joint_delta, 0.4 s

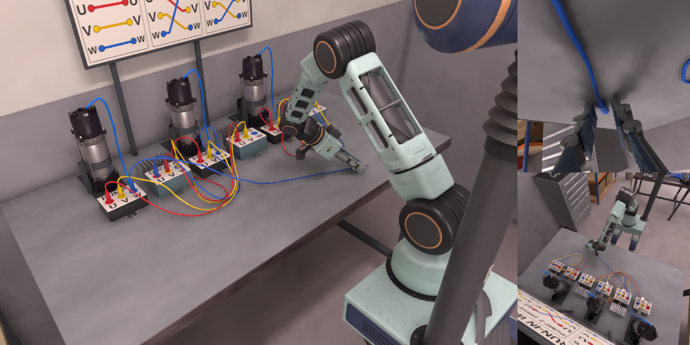R joints 0 41 -13 104 -45 60 -44, 427 -277 23, -31 -68 -67, 91 -42 1, 24. Torso joints 244. Base. Camera -204 596 715, 65 -51 -56, -63 -77 -4

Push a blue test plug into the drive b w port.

R500502500501499496503476 B500500500
